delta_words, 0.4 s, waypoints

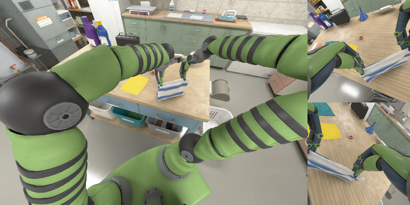R 201 446 542, -2 99 -12, -33 11 94, 0, tips 15 32 146, 27 41 144, 7 45 144. L 43 445 486, 9 99 -8, 33 -11 -94, 0, tips 15 -32 147, 25 -42 144, 5 -43 144. Camera 608, 0 80 60, 100 0 0

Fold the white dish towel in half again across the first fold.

R down 13 away 5 tipnear 1 open 1t502528496i492486492m499489494 L left 2 down 15 away 5 tipnear 1t502472496i494513493m500509496
